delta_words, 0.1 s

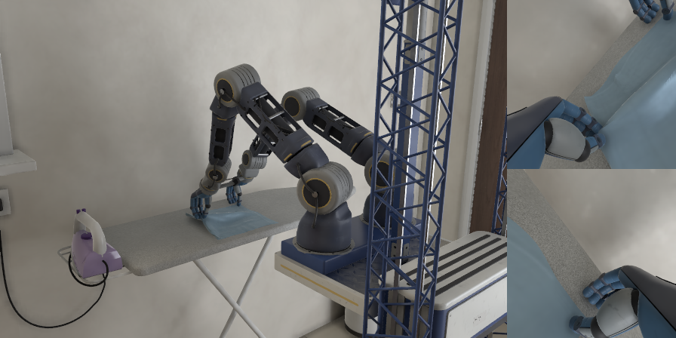R -77 606 1815, 1 100 0, -66 0 75, 28, tips 12 18 105, 17 59 105, 3 59 105, -10 60 102. L -175 573 1574, 0 100 0, 68 0 -73, 0, tips 13 -36 102, 17 -48 104, 3 -46 105, -10 -44 102. Camera 1498, 0 25 97, 100 0 0

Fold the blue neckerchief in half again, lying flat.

R right 1 up 9 near 3 tipaway 0 close 2t503502499i500503500m500504500r500503500 L right 0t501495498i500503499m500501499r500500500
